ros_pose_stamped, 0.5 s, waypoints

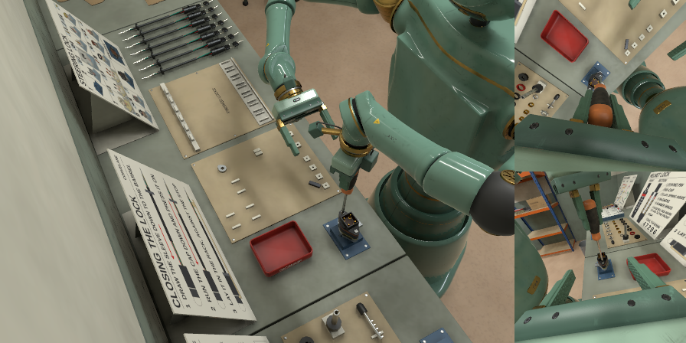R 386 -82 996, 2 94 -35, 100 -1 1, 95. L 386 60 1028, 0 -1 -100, -89 -46 1, 29. Base. Camera 793 515 1919, -22 -52 -82, -89 45 -5
right_pose: {position: {x: 0.3864, y: -0.0819, z: 0.9961}, orientation: {x: -0.581, y: -0.579, z: -0.410, w: 0.398}}
right_gripper: {position: 0.0954}
left_pose: {position: {x: 0.3860, y: 0.0597, z: 1.0277}, orientation: {x: 0.854, y: -0.521, z: 0.003, w: 0.006}}
left_gripper: {position: 0.0289}
base: {forward: 0.0000, left: 0.0000, turn_left: 0.000}

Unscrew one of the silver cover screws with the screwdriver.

right_pose: {position: {x: 0.3868, y: -0.0817, z: 0.9962}, orientation: {x: -0.582, y: -0.579, z: -0.410, w: 0.398}}
left_pose: {position: {x: 0.3860, y: 0.0632, z: 1.0245}, orientation: {x: 1.000, y: -0.007, z: 0.000, w: 0.000}}
left_gripper: {position: 0.0000}
base: {forward: 0.0003, left: -0.0001, turn_left: 0.001}
